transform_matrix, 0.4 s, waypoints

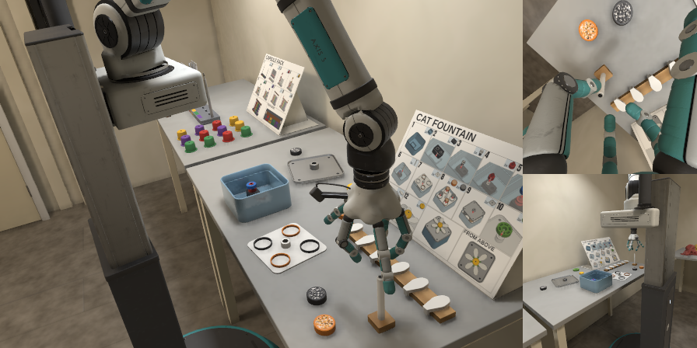R 303 -478 170, 0 1 -100, 98 -18 0, 49, tips 0 -32 147, 112 -36 130, 19 26 147, -19 26 147, -113 -36 129. Base. Camera -122 -983 686, 36 82 -45, 87 -46 -14
matrix: 0.176 0.984 -0.002 0.303 0.984 -0.176 0.007 -0.478 0.007 -0.004 -1.000 0.170; gripper: 0.049; thumb: 0.000 -0.032 0.147; index: 0.112 -0.036 0.130; middle: 0.019 0.026 0.147; ring: -0.019 0.026 0.147; little: -0.113 -0.036 0.129
base: 0.000 0.000 0.000

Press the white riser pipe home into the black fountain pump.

matrix: 0.180 0.984 -0.003 0.300 0.984 -0.180 0.003 -0.492 0.002 -0.003 -1.000 0.167; thumb: 0.000 -0.033 0.147; index: 0.113 -0.036 0.129; middle: 0.019 0.027 0.147
